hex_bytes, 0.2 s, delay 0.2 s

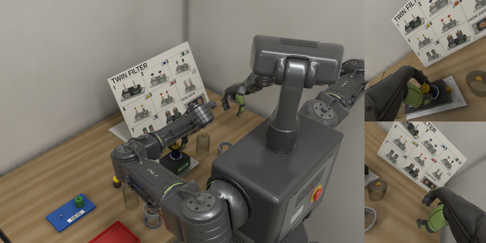R 199 909 1214, -1 100 0, -72 0 70, 42, tips 15 18 125, 23 75 125, 6 75 125, -10 40 66, -21 39 60. L -16 939 1034, 0 100 1, 83 1 -55, 21, tips 15 -29 124, 24 -64 125, 6 -65 125, -10 -40 57, -21 -41 53. Base. Camera 1862, 0 62 78, 100 -1 0

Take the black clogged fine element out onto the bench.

8008008008008008008E78008008008008008008008008008008008008008008007FD8036D8800800800F03800800800800800800800800800800800800800800800800800800
